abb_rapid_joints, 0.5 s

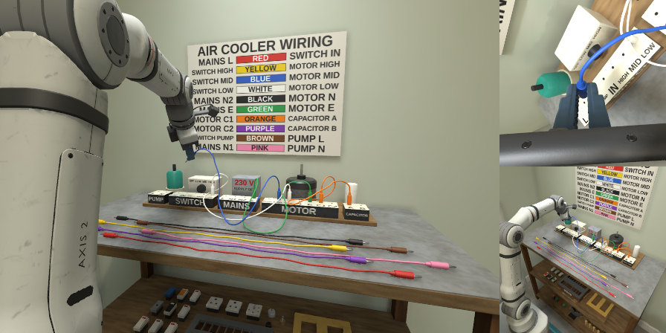R joints -13 8 86 2 46 65, 654 145 181, 62 17 -76, -58 -55 -60, 10. Torso joints 200. Camera -55 -208 248, 97 22 -14, 22 -97 0
MoveAbsJ [-13.3,8.3,85.9,1.5,45.5,65.0], vmax, fine, tool0;
g_MoveTo 9.7;
Set_torso [200.3];

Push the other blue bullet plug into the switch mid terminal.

MoveAbsJ [-19.2,13.2,79.4,-24.7,55.0,73.5], vmax, fine, tool0;
g_MoveTo 0.0;
